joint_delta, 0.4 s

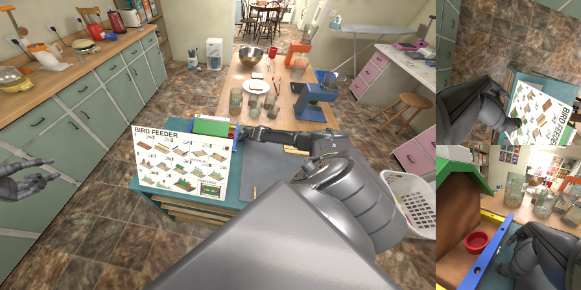R joints 20 63 -52 72 23 -18 102, 515 -487 14, 34 32 -88, 69 -72 0, 25, tips 12 13 105, 13 65 105, 6 36 62, -9 34 55, -18 33 50. L joints 117 66 -118 108 117 -59 135, 505 201 355, 22 -89 -40, 2 -41 91, 25, tips 13 -13 105, 13 -66 106, 6 -37 62, -8 -34 56, -18 -33 50. Torso joints 882. Base. Head -35 52. Camera 115 -44 685, 50 -35 -79, -57 -82 0

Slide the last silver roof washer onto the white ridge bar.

R499497502501496496501501t500500500i500500500m500500500r500500500l501500500 L500500500500500500500501t500500500i500500500m500500500r500500499l500500500 B500500500 E501500
